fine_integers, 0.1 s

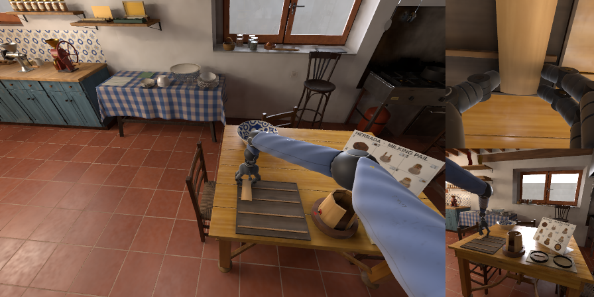R 860 140 828, 10 3 -99, -26 97 1, 50, tips 0 -37 177, 15 36 178, -15 35 178. Base. Camera 138 27 1737, 70 26 -66, 35 -94 0
85974,14003,82751,-4012,30147,315,4987,0,-3685,17681,1517,3578,17828,-1517,3525,17828,0,0,0

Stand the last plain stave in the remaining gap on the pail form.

85994,14002,82783,-4015,30148,302,3228,0,-2151,17315,1517,2436,17587,-1517,2440,17563,-3,3,2
